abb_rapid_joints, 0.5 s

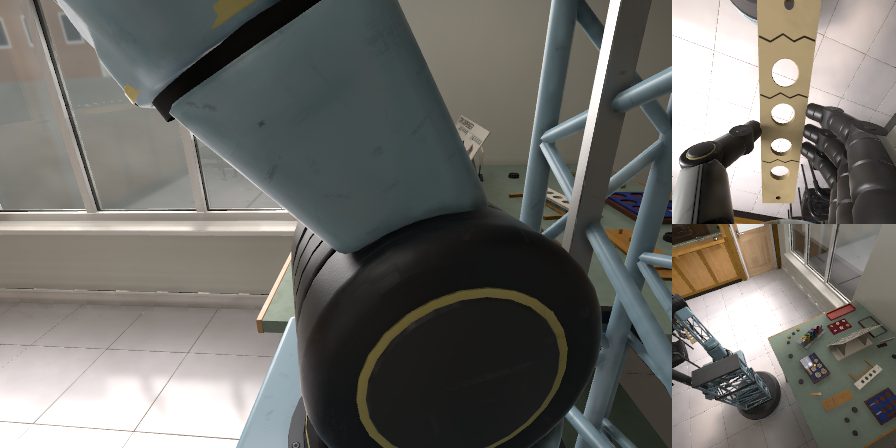R joints -16 29 19 102 -10 51 -68, 615 346 207, -1 2 -100, -31 95 2, 53, tips 0 -41 176, 30 35 178, 0 35 178, -30 35 178. Torso joints 530. Base. Camera 70 189 441, 15 -91 -38, -99 -14 -5
MoveAbsJ [-16.4,28.7,19.4,101.8,-10.1,51.0,-68.1], vmax, fine, tool0;
g_MoveTo 52.9;
Set_thumb [0.0,-41.4,175.9];
Set_index [30.3,34.9,177.9];
Set_middle [0.0,34.8,177.7];
Set_ring [-30.3,34.8,177.8];
Set_torso [529.9];
Set_base [0.0,0.0,0.0];

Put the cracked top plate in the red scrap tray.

MoveAbsJ [-16.3,28.7,19.4,101.9,-10.1,50.9,-68.0], vmax, fine, tool0;
g_MoveTo 38.4;
Set_thumb [0.0,-27.1,172.9];
Set_index [30.3,27.2,176.2];
Set_middle [0.0,27.2,176.0];
Set_ring [-30.3,27.2,176.1];
Set_base [129.2,-15.4,-14.0];
